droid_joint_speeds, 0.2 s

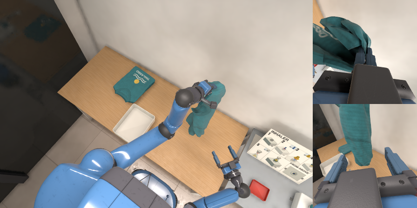R joints 31 9 118 81 -89 -53, 531 -227 1292, 60 79 -12, 80 -60 1, 94. L joints -20 70 103 -1 -114 91, 661 3 1622, 82 -29 -50, 48 -15 87, 7. Torso joints 845. Base. Camera 149 -31 2388, 34 24 -91, 57 -82 0

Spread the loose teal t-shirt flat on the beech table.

[-0.29, -0.46, 0.18, -0.29, 0.61, -0.17, 0.00, 0.04, -0.09, -0.20, -0.07, -0.03, 0.03, 0.94, 0.000, 0.000, 0.000, 0.00]
